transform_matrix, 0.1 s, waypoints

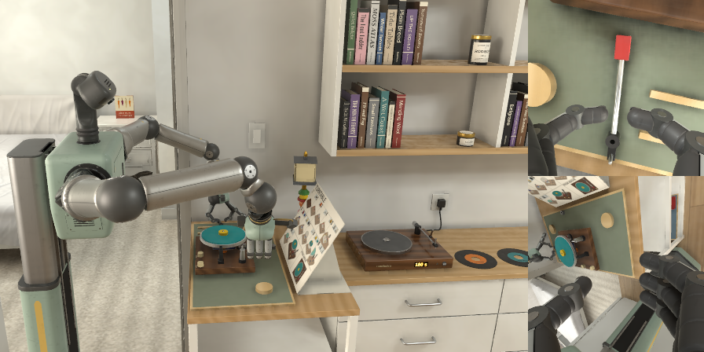R 539 -285 336, 7 61 -79, -9 -78 -61, 50, tips 0 -35 145, 23 33 147, 0 33 147, -23 33 146. L 484 496 56, 13 -23 -96, -99 -11 -11, 17, tips 0 20 129, 23 -100 132, 0 -15 131, -23 -101 130. Base. Camera 367 -1552 954, 13 94 -32, 99 -14 2
right matrix: 0.993 -0.093 0.074 0.539 -0.119 -0.785 0.608 -0.285 0.002 -0.613 -0.790 0.336; gripper: 0.050; thumb: 0.000 -0.035 0.145; index: 0.023 0.033 0.147; middle: 0.000 0.033 0.147; ring: -0.023 0.033 0.146
left matrix: 0.086 -0.988 0.130 0.484 -0.967 -0.114 -0.229 0.496 0.241 -0.106 -0.965 0.056; gripper: 0.017; thumb: 0.000 0.020 0.129; index: 0.023 -0.100 0.132; middle: 0.000 -0.015 0.131; ring: -0.023 -0.101 0.130
base: 0.000 0.000 0.000

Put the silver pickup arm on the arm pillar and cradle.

right matrix: 0.993 -0.093 0.074 0.539 -0.119 -0.784 0.609 -0.285 0.002 -0.614 -0.789 0.336; gripper: 0.049; index: 0.023 0.032 0.146; ring: -0.023 0.033 0.147
left matrix: 0.073 -0.989 0.129 0.484 -0.968 -0.102 -0.229 0.494 0.240 -0.108 -0.965 0.054; thumb: 0.000 0.019 0.128; index: 0.023 -0.103 0.129; middle: 0.000 -0.017 0.130; ring: -0.023 -0.102 0.130
